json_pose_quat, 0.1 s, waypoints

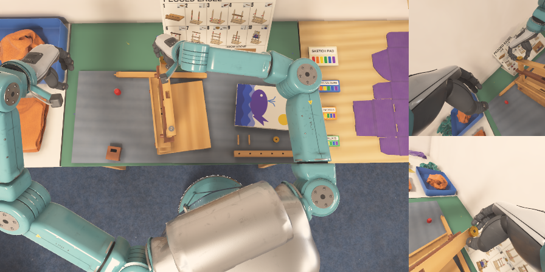R 597 -23 331, 5 19 -98, 99 12 8, 30, tips 14 24 124, 25 69 125, 6 69 125. L 561 223 508, 0 0 -100, -91 42 0, 33, tips 15 -23 125, 24 -70 125, 7 -71 126. Base. Camera 188 13 1154, 16 -7 -98, -38 -93 0
{"right": {"position": [0.597, -0.023, 0.331], "rotation": [0.044, -0.657, -0.747, -0.090], "gripper": 0.030, "thumb": [0.014, 0.024, 0.124], "index": [0.025, 0.069, 0.125], "middle": [0.006, 0.069, 0.125]}, "left": {"position": [0.561, 0.223, 0.508], "rotation": [0.000, -0.537, 0.844, 0.001], "gripper": 0.033, "thumb": [0.015, -0.023, 0.125], "index": [0.024, -0.070, 0.125], "middle": [0.007, -0.071, 0.126]}, "base": [0.000, 0.000, 0.000]}

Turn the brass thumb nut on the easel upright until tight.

{"right": {"rotation": [0.025, -0.475, -0.874, -0.101], "gripper": 0.031, "thumb": [0.015, 0.023, 0.125], "index": [0.024, 0.070, 0.126], "middle": [0.007, 0.070, 0.125]}, "left": {"position": [0.560, 0.223, 0.507], "thumb": [0.016, -0.023, 0.125], "index": [0.024, -0.071, 0.125]}}
